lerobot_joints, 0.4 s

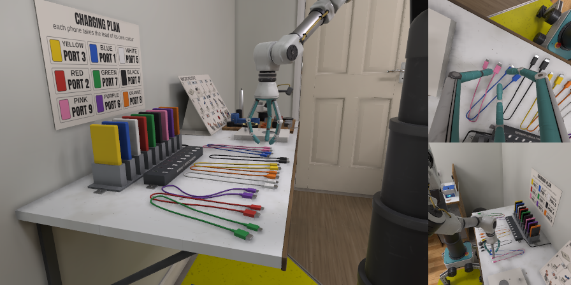R joints 40 78 -91 117 51 -53 -32, 336 -408 44, 0 0 -100, 9 100 0, 38, tips 0 -25 199, 22 13 200, -22 13 199. Torso joints 520. Base. Camera 214 562 286, 30 -92 -25, -95 -30 -2
{"j1.pos": 40.4, "j2.pos": 77.6, "j3.pos": -91.3, "j4.pos": 117.4, "j5.pos": 51.5, "j6.pos": -53.0, "j7.pos": -31.5, "grip.pos": 22, "thumb_x.pos": 0.0, "thumb_y.pos": -25.4, "thumb_z.pos": 199.4, "index_x.pos": 21.7, "index_y.pos": 12.7, "index_z.pos": 199.6, "middle_x.pos": -22.0, "middle_y.pos": 12.8, "middle_z.pos": 199.3, "t1.pos": 520.1, "forward.pos": 0.0, "left.pos": 0.0, "turn_left.pos": 0.0}

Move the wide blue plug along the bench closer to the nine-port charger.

{"j1.pos": 40.2, "j2.pos": 77.5, "j3.pos": -91.7, "j4.pos": 117.0, "j5.pos": 51.2, "j6.pos": -52.5, "j7.pos": -35.5, "grip.pos": 22, "thumb_x.pos": 0.0, "thumb_y.pos": -25.9, "thumb_z.pos": 199.4, "index_x.pos": 21.8, "index_y.pos": 13.1, "index_z.pos": 199.6, "middle_x.pos": -22.0, "middle_y.pos": 13.2, "middle_z.pos": 199.6, "t1.pos": 520.1, "forward.pos": 0.0, "left.pos": 0.2, "turn_left.pos": 0.0}
